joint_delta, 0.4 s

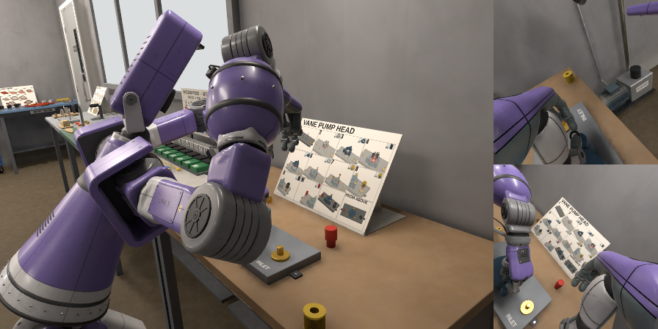R joints 143 86 -54 123 -66 101 -159, 332 -300 322, 0 0 -100, 91 42 0, 52, tips 15 13 124, 23 80 125, 6 81 125, -10 40 66. L joints 132 15 -96 115 100 -45 11, 324 -145 99, -16 0 -99, -1 100 0, 3, tips 17 -33 107, 19 -57 107, 6 -44 65, -10 -42 58. Torso joints 355. Base. Camera -54 -909 517, 43 85 -30, 88 -47 -7

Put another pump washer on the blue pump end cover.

R499501499501500498499501t500499500i500500500r500500500 L483496502478532489474497t501497498i500503498m500500500r500500500 T501
